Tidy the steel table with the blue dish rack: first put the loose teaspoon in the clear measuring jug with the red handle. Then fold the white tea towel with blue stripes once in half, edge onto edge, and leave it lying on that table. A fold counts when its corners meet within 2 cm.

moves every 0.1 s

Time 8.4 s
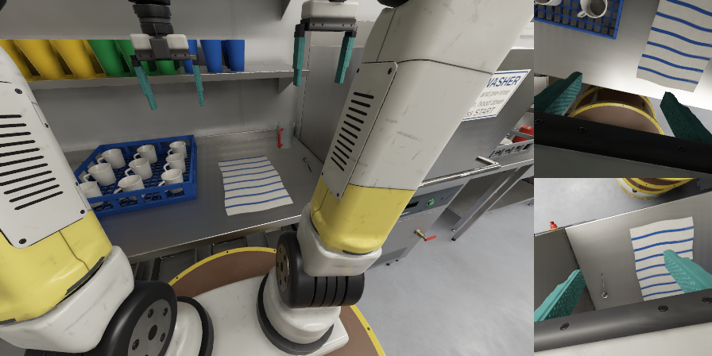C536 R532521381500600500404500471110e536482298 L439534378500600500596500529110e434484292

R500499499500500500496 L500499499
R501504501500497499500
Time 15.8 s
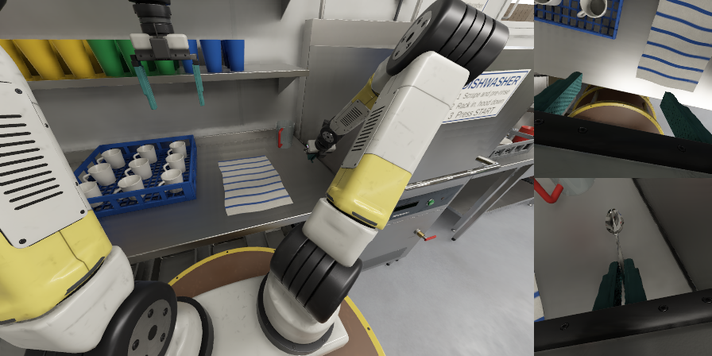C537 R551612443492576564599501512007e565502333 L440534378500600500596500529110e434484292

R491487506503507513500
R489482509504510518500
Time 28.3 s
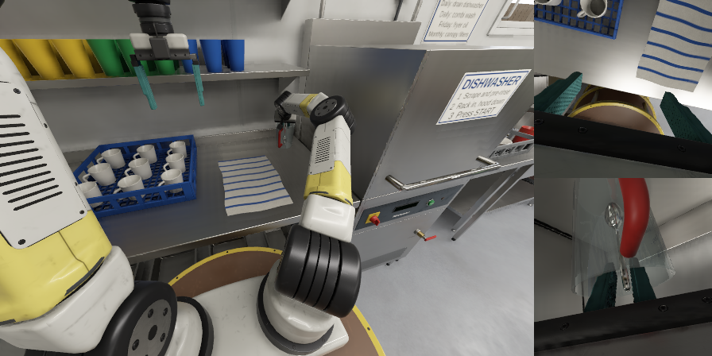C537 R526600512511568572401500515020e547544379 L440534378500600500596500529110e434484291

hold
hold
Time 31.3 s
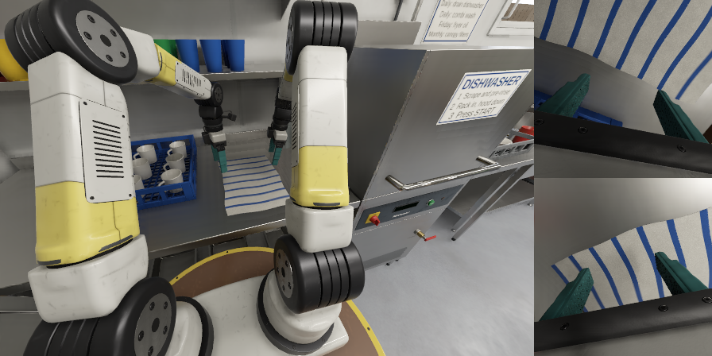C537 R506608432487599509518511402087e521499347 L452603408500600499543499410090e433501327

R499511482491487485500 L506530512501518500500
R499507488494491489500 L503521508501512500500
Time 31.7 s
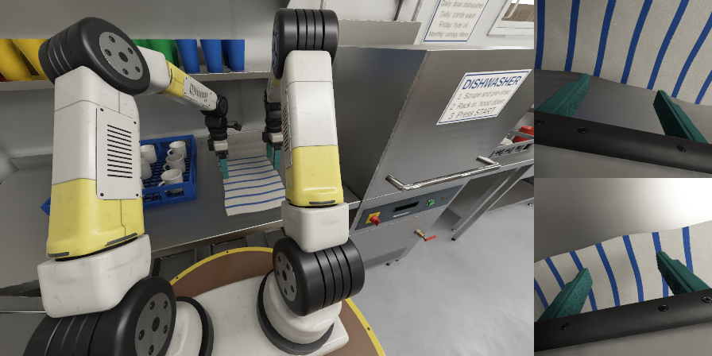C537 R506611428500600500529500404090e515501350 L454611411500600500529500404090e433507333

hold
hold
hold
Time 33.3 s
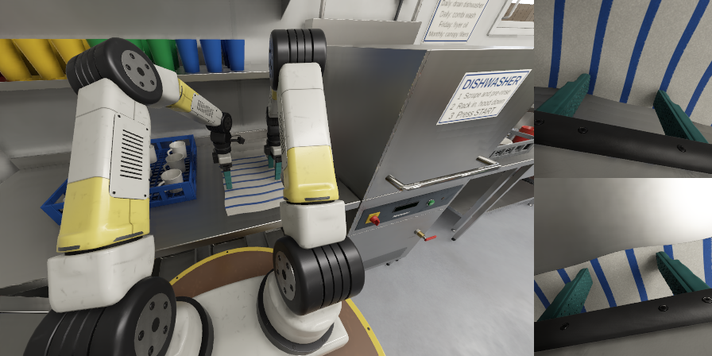C537 R507627429500600500529500404090e514507357 L455627412500600500529500404090e434512339

R500507499 L500507499
L500502499
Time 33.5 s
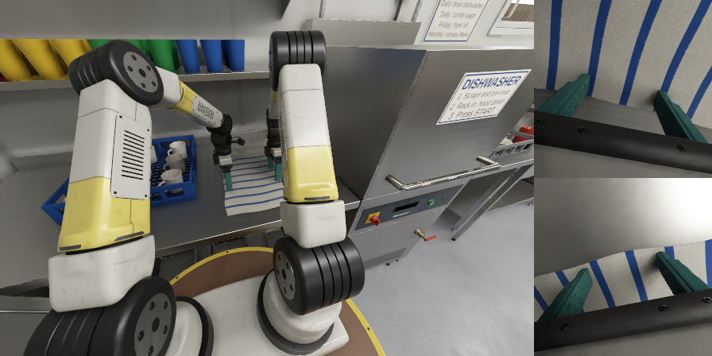C537 R507627429500600500529500404090e514507358 L455627412500600500529500404090e434513340

R500502499500500500497
hold
hold
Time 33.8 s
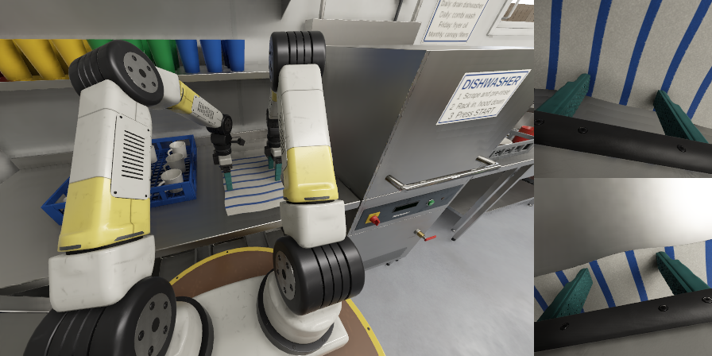C537 R508627429500600500529500404090e514507358 L455627412500600500529500404090e434513340

R500502499500500500509
hold
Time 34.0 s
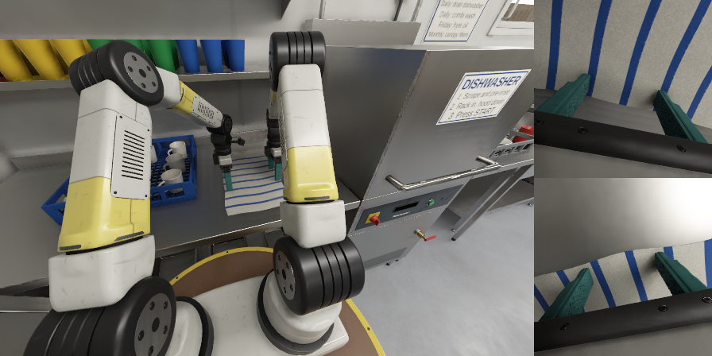C537 R507627429500600500529500404087e514507358 L455627412500600500529500404090e434513340

hold
hold
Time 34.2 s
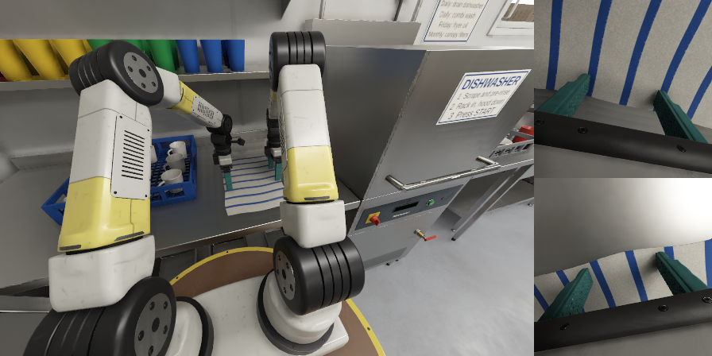C537 R507627430500600500529500404089e514507358 L455627412500600500529500404090e434513340

hold
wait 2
R499502499500500500490 L499501500500500500490
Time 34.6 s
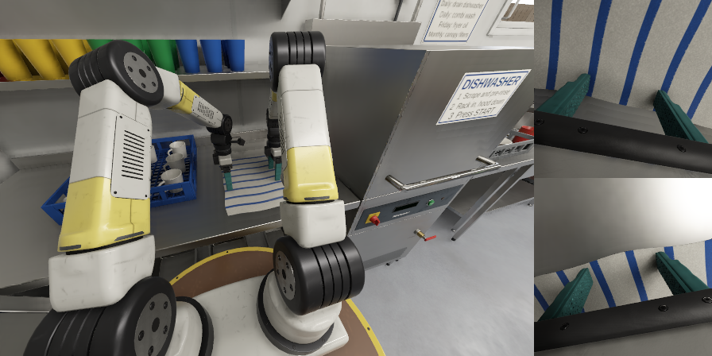C537 R507627430500600500529500404089e513507358 L455627412500600500529500404090e434513340

R499502500500500500490 L499501501500500500490
R499502501500500500490 L499502501500500500490
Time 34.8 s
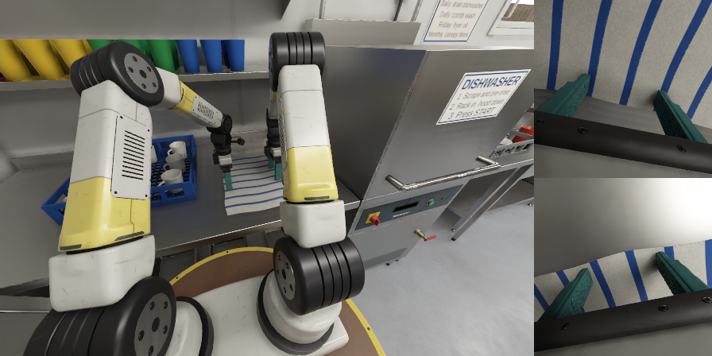C537 R507627430500600500529500404089e513508358 L455627413500600500529500404089e434513340

R499502501 L499501501
R499502501 L498501501500500500490
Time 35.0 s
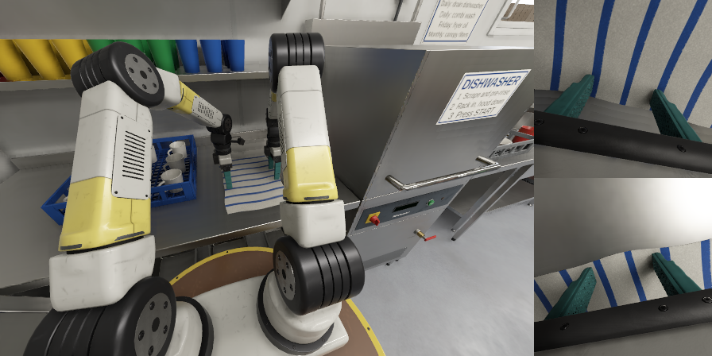C537 R507627430500600500529500404079e513508358 L455627414500600500529500404072e434514341

R500501501500500500490 L498501501500500500490
R500501502500500500490 L498501501500500500490
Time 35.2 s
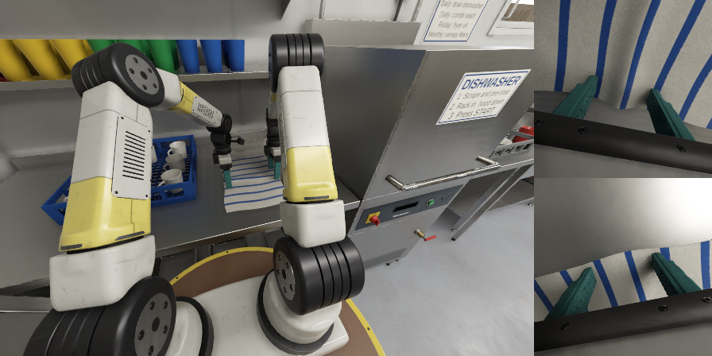C537 R507627431500600500529500404079e513508359 L455627414500600500529500404062e434514341

R499502502500500500490 L498501501500500500490
R499502501500500500490 L498501501500500500490
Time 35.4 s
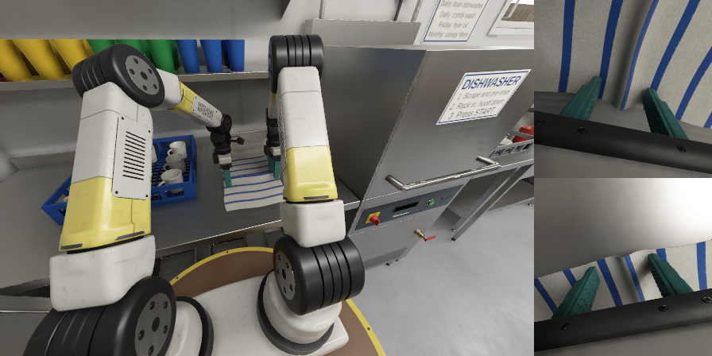C537 R507627432500600500529500404069e513509359 L455627414500600500529500404052e434514341

R500501501501500500490 L498501501500500500490
R500501501501500500490 L498501500500500500490
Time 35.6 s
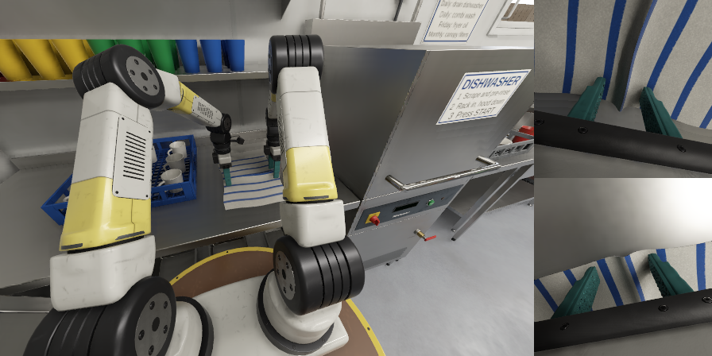C537 R507627432500600500529500404069e513509359 L455627415500600500529500404042e434515341

R500502501500500500490 L498501501500500500490
R500502501 L498501501500500500490
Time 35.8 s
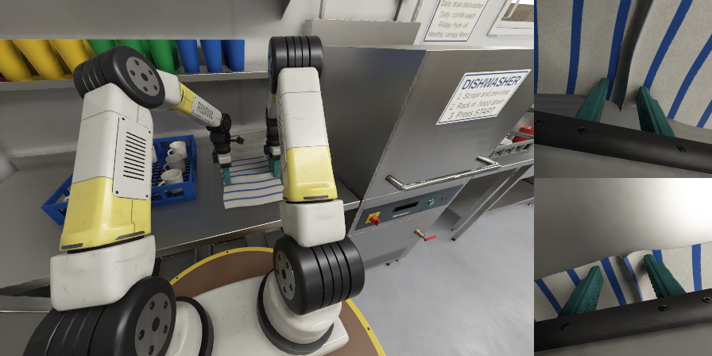C537 R507627432499600500529500404059e513509359 L454627416500600500529500404032e433515341

R500501501500500500490 L498501501500500500490
R499501502500500499490 L498501500500500501490
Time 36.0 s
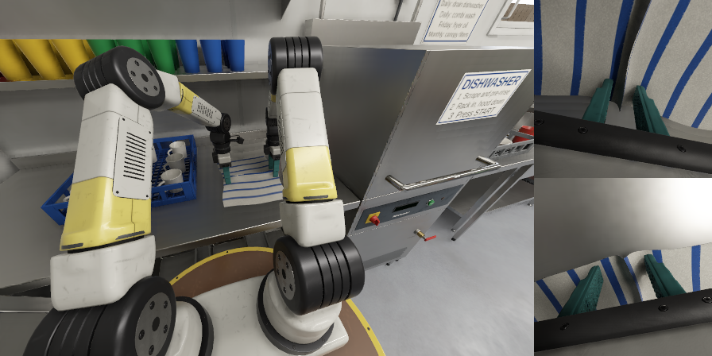C537 R507627433500600500529500404059e513509360 L454627416500600500529500404022e433515342

R499502502501500499490 L498501501500500501490
R500502501 L499501501500500500490
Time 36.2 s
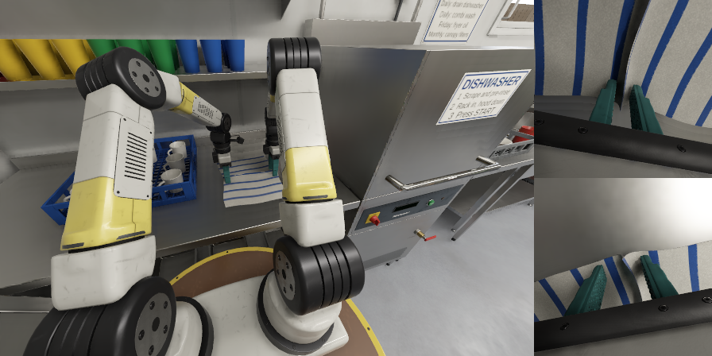C537 R506627434500600500529500404049e512510360 L454627416500600500529500404013e434515342

R500501501500500500490 L499501501500500500490
R500501500500500500490 L499501500500500500494
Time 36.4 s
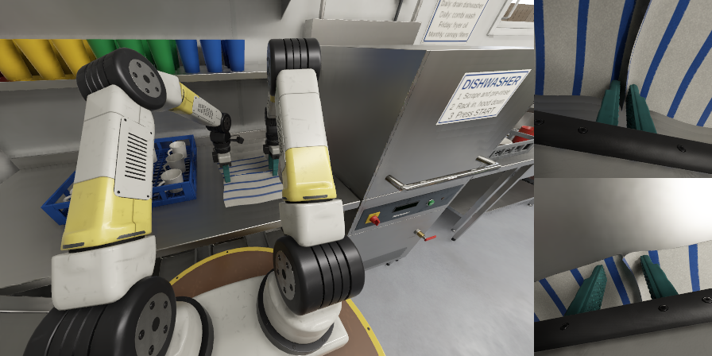C537 R506627434500600500529500404049e512510360 L454627417500600500529500404012e434516342

R500502499500500500490 L499501499500500500494
hold
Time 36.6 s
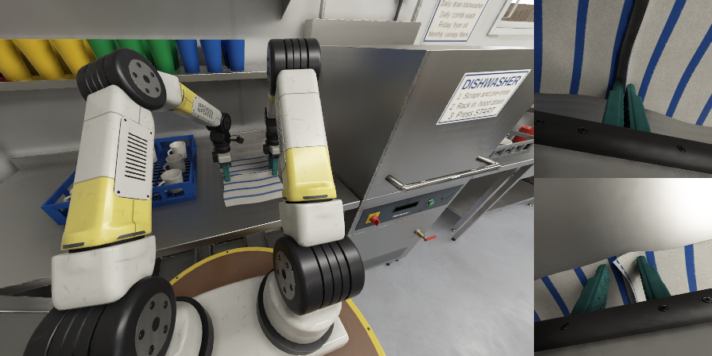C537 R506627434500600500529500404039e512510360 L454627417500600500529500404003e433516342

R500501499500500500490
R500501499500500500490
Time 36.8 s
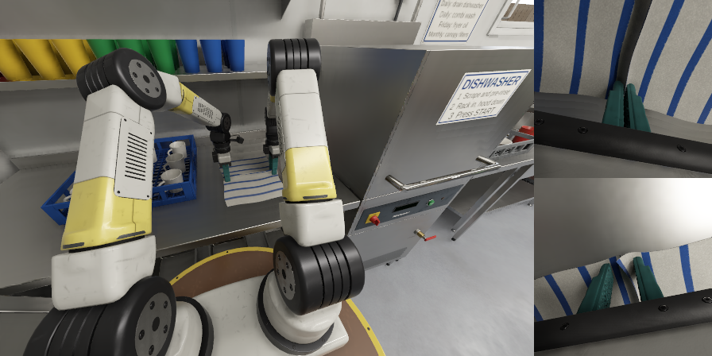C537 R506627434500600500529500404030e512510360 L454627417500600500529500404003e433516342

R500502499500500500490
R500502498500500500490
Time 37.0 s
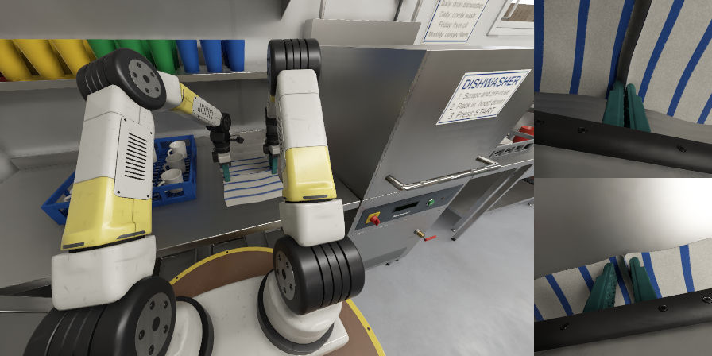C537 R506627434500600500529500404021e512510361 L454627417500600500529500404003e433516342

R500501498500500500490
R500502498500500500490
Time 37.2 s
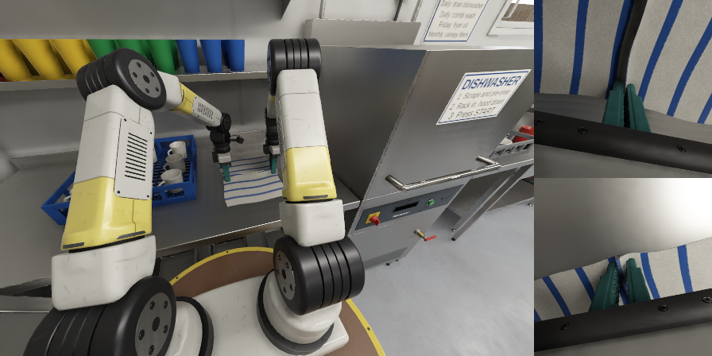C537 R506627434500600500529500404012e513510360 L454627417500600500529500404003e433516342

R500502499500500500494
R500501499500500500494
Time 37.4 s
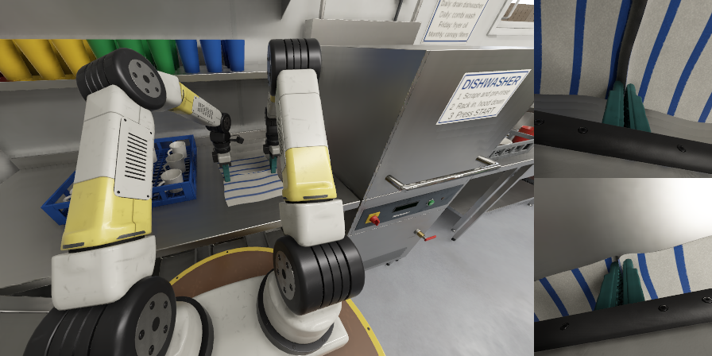C537 R506627434500600500529500404004e513510360 L454627417500600500529500404003e433516342

hold
R500499500501500500500 L499499500
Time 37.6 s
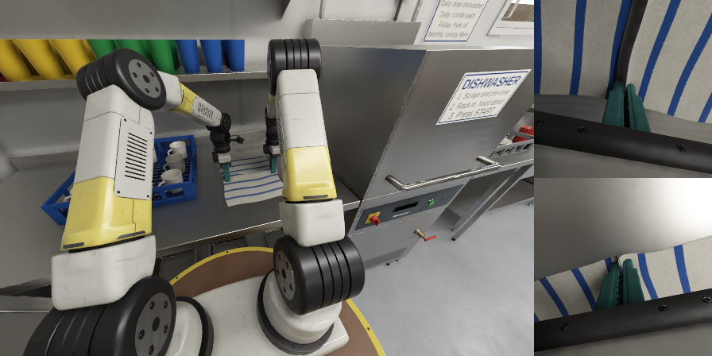C537 R506627434500600500529500404004e513510360 L454627417500600500529500404003e433516342

R500490503504499501500 L497489503504499501500
R499477506507499502495 L496477506508499502500
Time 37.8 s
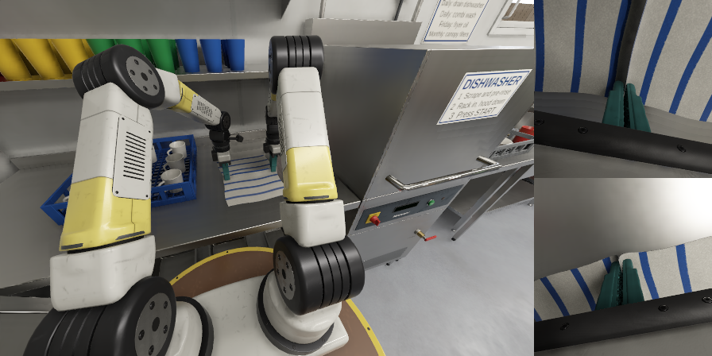C537 R506625435499600504530504405003e513509359 L453624418499600504529504404003e434515341

R498463510511500503500 L495464509511499504500
R497455514513500504500 L493456512512499504500
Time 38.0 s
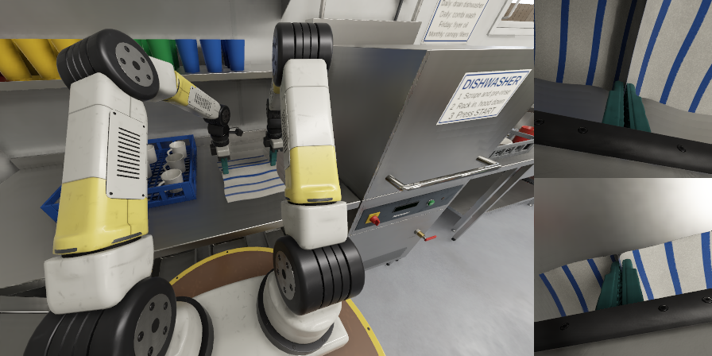C537 R506619437497599510529511405003e515505354 L453619420497599510530511405003e435510337

R497453514513499504500 L493453514513500504500
R496453515513499503500 L493453515512500504500
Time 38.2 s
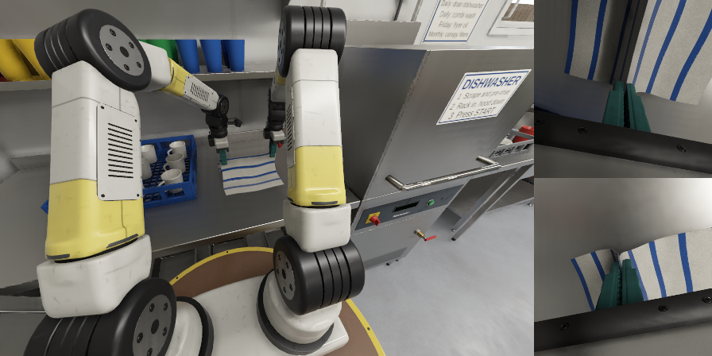C537 R504606441493597522530523407003e518500349 L451606424494597522529523407003e435505331

R497453516512500503500 L493454514511499504500
R497455515510501503500 L493456513510499504500
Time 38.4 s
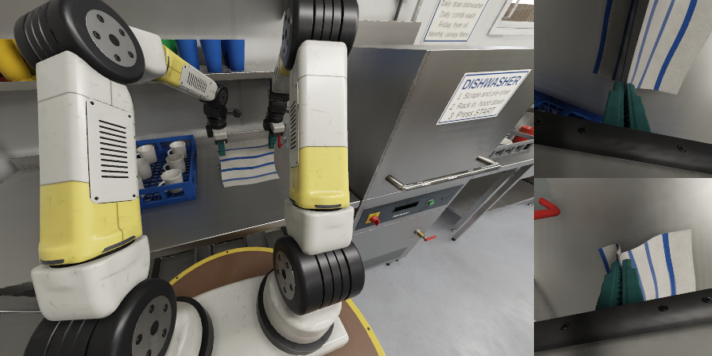C537 R503596445490595530529531409003e520497344 L450596427491595530529531409003e436501327

R498462511508500502500 L494463511508500503500
R498470508506500501500 L495470508505500502500
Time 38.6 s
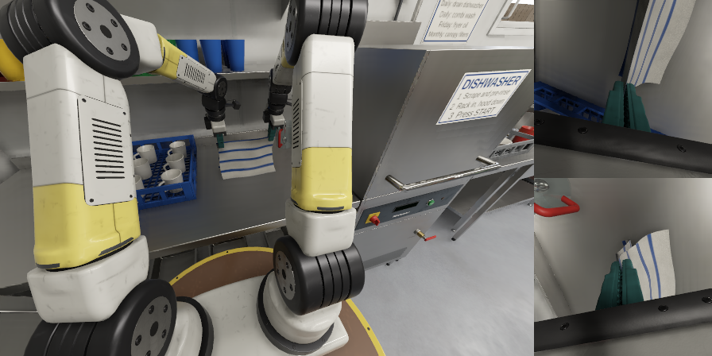C537 R503589447489593535528536411003e521495341 L449588430490593535528536411003e437499324

R499476506504500501500 L496476505503500502500
R500481504 L497482503502500501500
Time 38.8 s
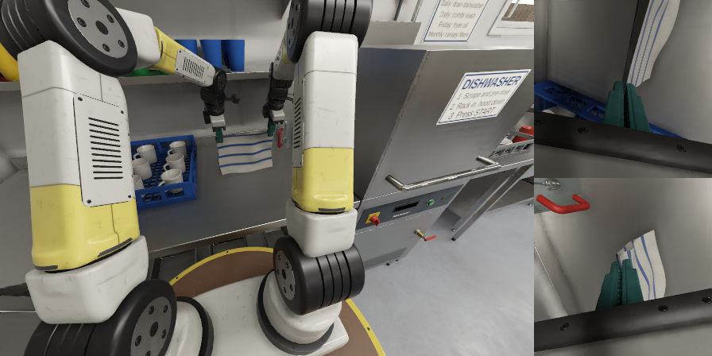C537 R502584448488592537528539412003e521494340 L449584431489592537528538412003e437498323

R501489502501501500500 L498490500501500501500
hold
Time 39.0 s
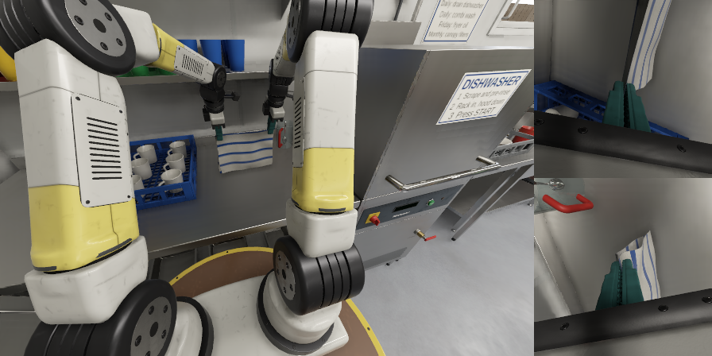C537 R502582449488592537528539412003e521493339 L449582431489592537528539412003e437497322

hold
hold
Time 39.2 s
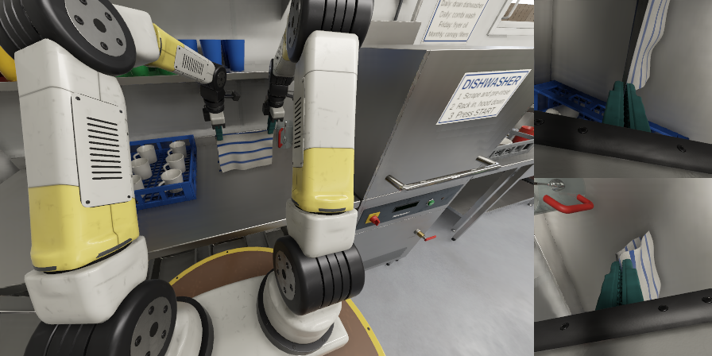C537 R502582449488592537528539412003e521493339 L449582431489592537528539412003e437497322

hold
R504501491 L500501490
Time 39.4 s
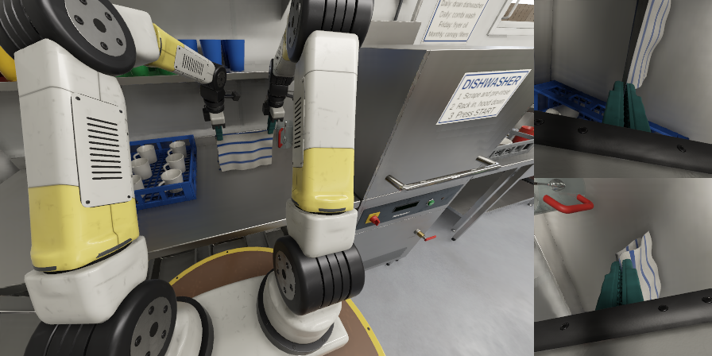C537 R502582448488592537528539412003e521493339 L449582431489592537528539412003e437497322

R507503481 L503503481
R511505469500500499500 L507506469
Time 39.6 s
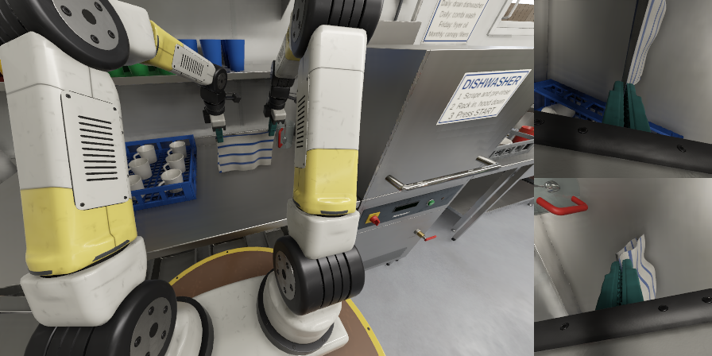C537 R504583443488592537528539412003e523492336 L450583426488592537528539412003e437496319

R514509460499500499500 L510510460499499500500
R515515455498500499500 L512516454497499499500
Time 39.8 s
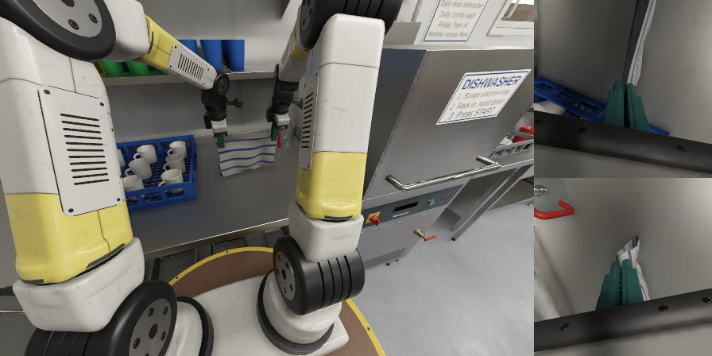C537 R507586435488592537528538412003e525489330 L453585417489592537528538412003e438492314

R515522454497500499500 L512523453496500499500
R514529456496500498500 L512530455496500500500
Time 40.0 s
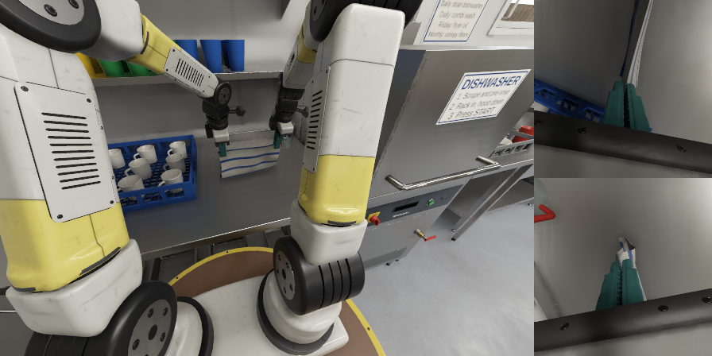C536 R510591425488593534528536411003e528487325 L456591408490593535528536411003e438490309

R514535459496500498500 L511535457496500499500
R514538461496500498500 L510538459495500499500
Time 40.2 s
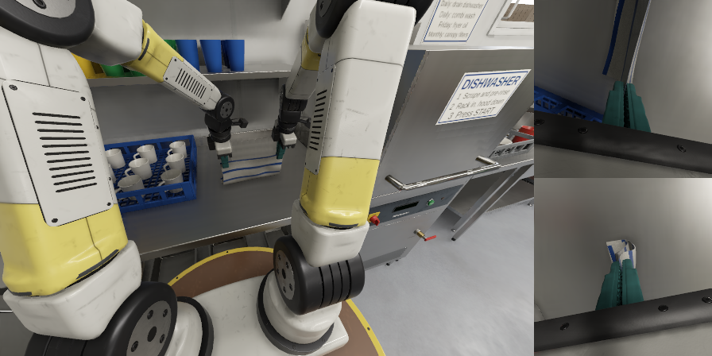C536 R512599417489594532529533410003e529486322 L459599399490594532528534410003e439489307

R513538461495501498500 L510538460495500499500
R513536462495501498500e498501503 L510537461494500499500
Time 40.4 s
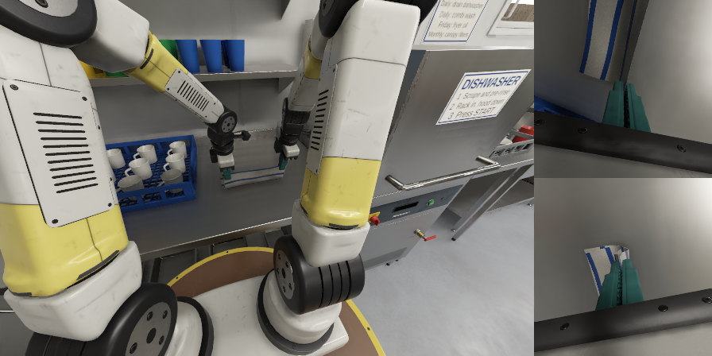C536 R515608408491595528529530409003e530486322 L461607391491595529529530409003e440489306

R513535464495500498500e497502506 L510536463494499499500
R512532466495500498500 L509533465494499499500
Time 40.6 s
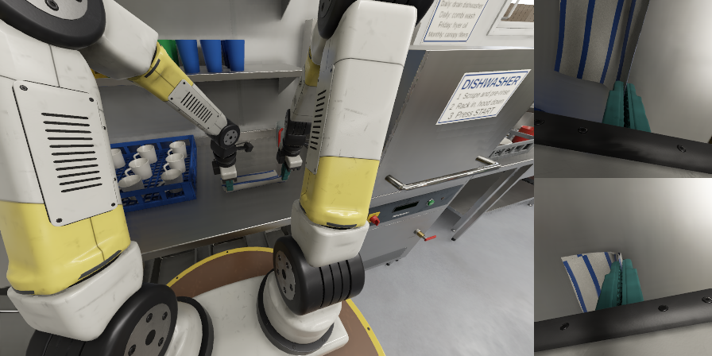C536 R517615401492596525529526408003e529486322 L464615384492596525529526408003e441489308

R511528469495500498500 L508529467494500498500
R509523473495500498500 L506524472495500498500
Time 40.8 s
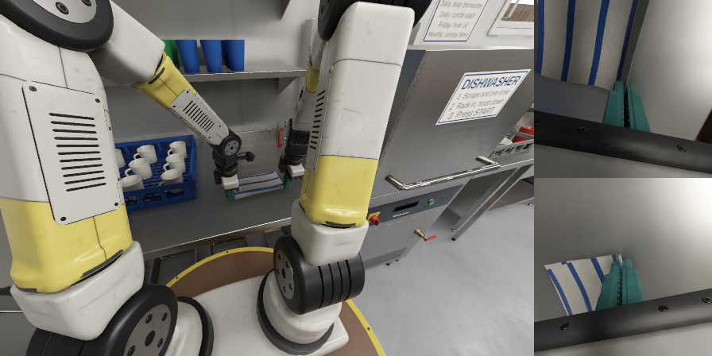C536 R519621395492597522529523407003e529486323 L466620377494597521529522407003e442489309

R507518478495500498500 L505518477496500499500
R505510487 L502510486497500500500
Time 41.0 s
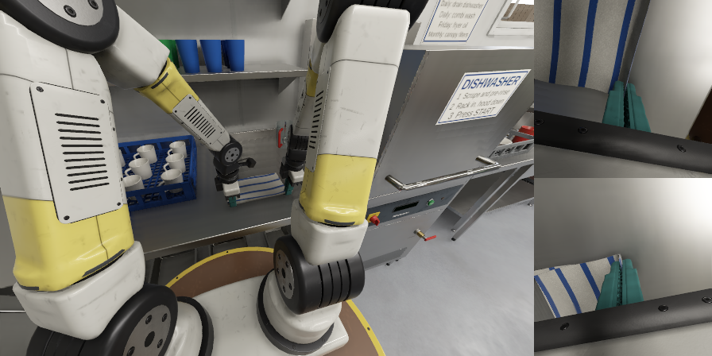C536 R520624391493598519530520407003e529487325 L467624373494598519529520407003e443490310

hold
hold
hold
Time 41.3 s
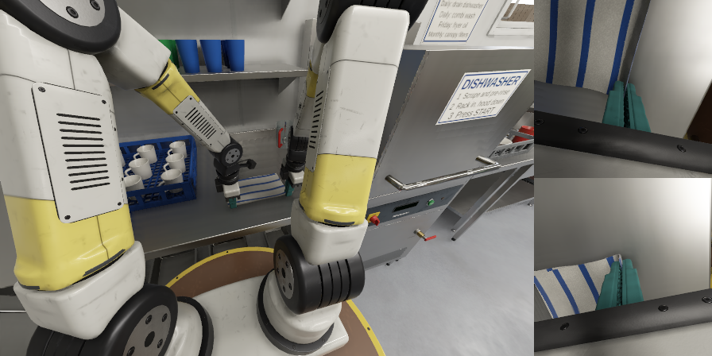C536 R520624391493598518530520407003e529487325 L467624373494598519530520406003e443490310

R502499498500500499525 L499501497499500500525
R502500497500500499540 L499501496499500500540
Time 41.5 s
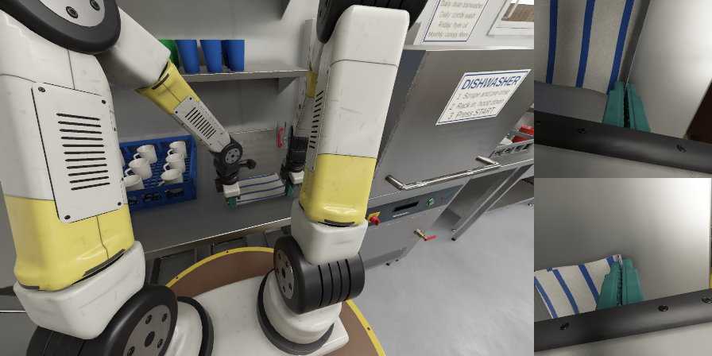C536 R521624390494598518530519407003e529487325 L467624373495598518530519406003e443490310

R502500497500501499540 L499500495500500501540
R502499497500501500540 L499500496500500501540
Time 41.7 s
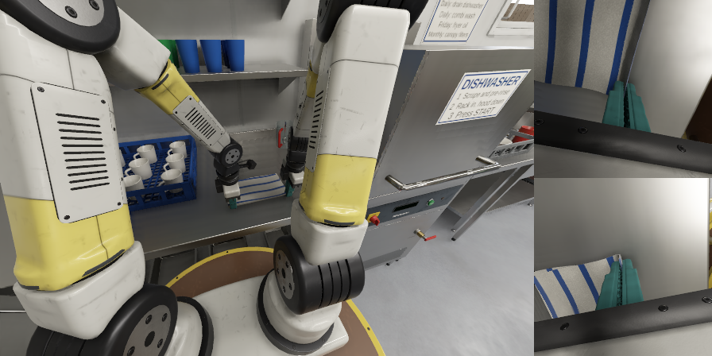C536 R521624390494598518530519406003e529487324 L467624372495598519529519406003e443490310

R502498496500500500540 L499499496499500500540
R501497496500499500540 L501497496500500500540
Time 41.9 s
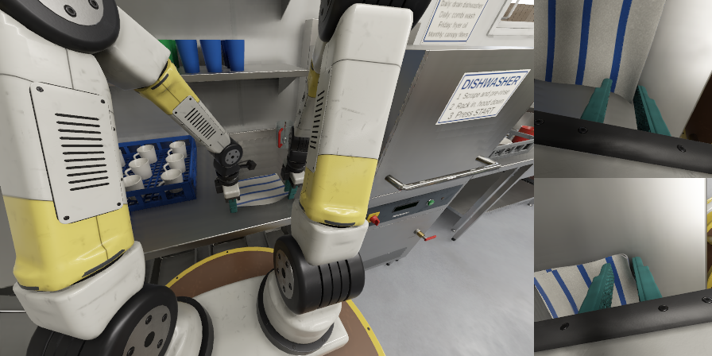C536 R521624389494598519529520406039e530487324 L467624372494598518529519406043e443490310

R500493496500500499531 L501493496500500500527
R500489496 L501489496
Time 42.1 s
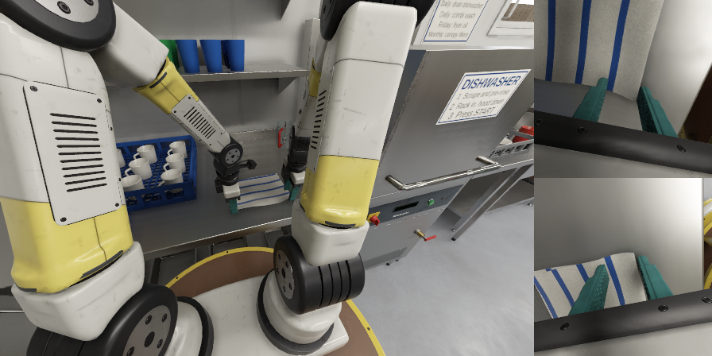C536 R522623389494598519530519406043e530486322 L468623371494598518529519406043e443489308

R499482498498500499500 L499482498498499500500
R500474500496500499500 L499475500497500499500
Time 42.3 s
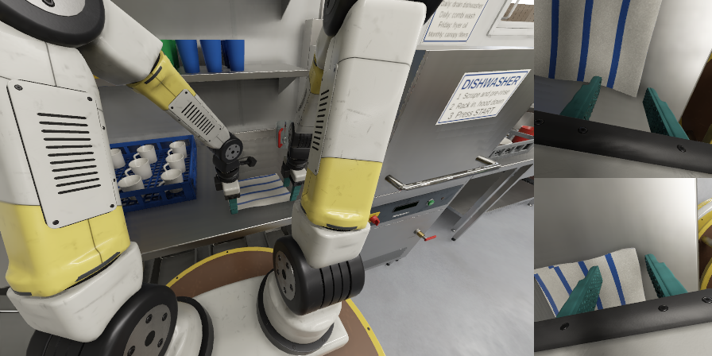C536 R521619388495598518530518406070e530485319 L467619371494598517530518406070e441488306

R498467504495500499500 L498468504495500498500
R497464507494500498500 L497463507494500498500
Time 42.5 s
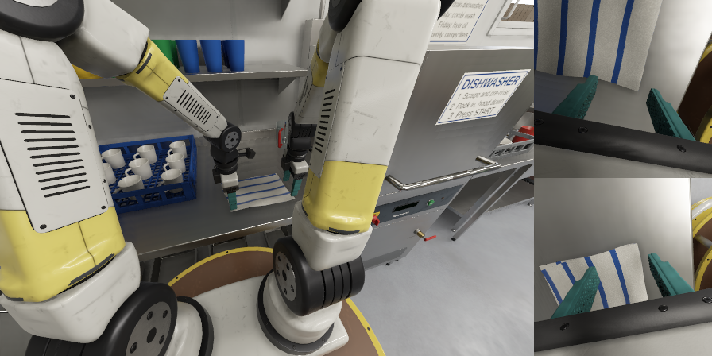C536 R521612389496599514530515406070e531484316 L467612372496599514530514406070e439487303

R495463513493500498500 L496463513493500498500
R494464518493500498500 L494465518493500498500
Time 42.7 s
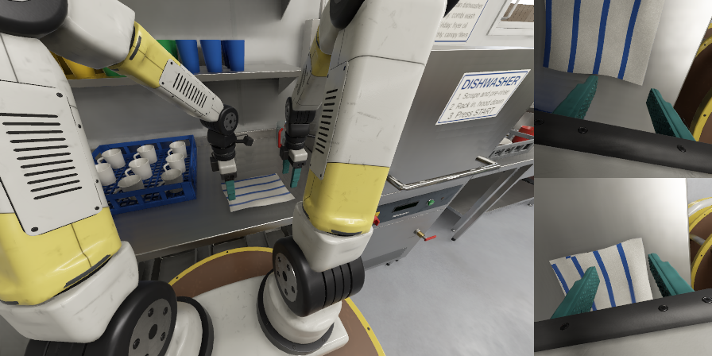C536 R520604392497600509530509405070e531484315 L466604375497600509530509405070e437487302

R493468519494500498500 L493468520494500498500
R493471518495500498500 L494471518495500498500
